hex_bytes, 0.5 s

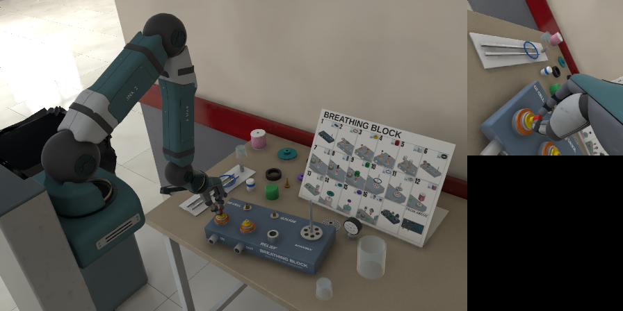R -147 893 1099, 22 97 -10, 40 0 92, 2, tips 16 34 124, 16 58 125, 7 44 67. Base. Camera 996, -6 54 84, 99 12 0

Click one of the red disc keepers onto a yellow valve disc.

802800809800800800E867FE7868197F487E819802801801800800800
